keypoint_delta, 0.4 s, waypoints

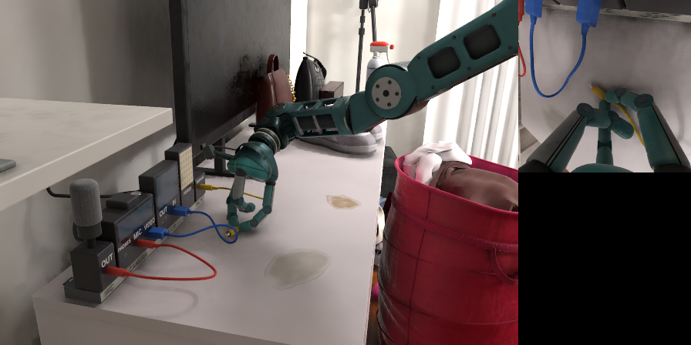R -40 391 815, -26 87 -43, 45 50 74, 17, tips 0 30 107, 9 5 149, -8 5 149. Base. Camera 405, 0 33 94, 100 0 0

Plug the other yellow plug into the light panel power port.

R501500500501503502497499496t500499498i501501501m505497497 B500500500
